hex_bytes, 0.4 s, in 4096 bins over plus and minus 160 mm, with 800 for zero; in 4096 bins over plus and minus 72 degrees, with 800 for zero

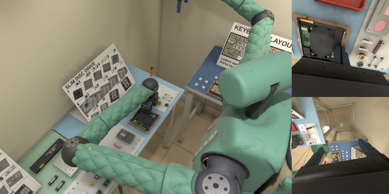R 215 753 1288, 0 100 0, 44 0 90, 110. L 28 1149 830, 1 100 0, 54 -1 84, 3. Camera 1978, 0 78 63, 100 0 0

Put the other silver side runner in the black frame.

8017FF800800800800000802801809800800800D5E
